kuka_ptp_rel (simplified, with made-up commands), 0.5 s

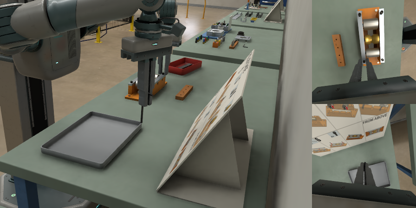R joints 111 44 -95 67 -80 105 -134, 693 -420 155, 0 0 -100, -39 -92 0, 4. L joints 127 25 -122 109 -61 69 162, 548 109 68, 0 0 -100, -100 -7 0, 15. Torso joints 546. Base. Camera 986 -1113 467, -33 86 -39, 93 37 5

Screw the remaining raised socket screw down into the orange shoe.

R: GRIP(0.0)
L: PTP_REL {A1 -2.80, A2 1.37, A3 4.18, A4 0.13, A5 -2.57, A6 3.31, A7 -22.07}
L: GRIP(0.5)
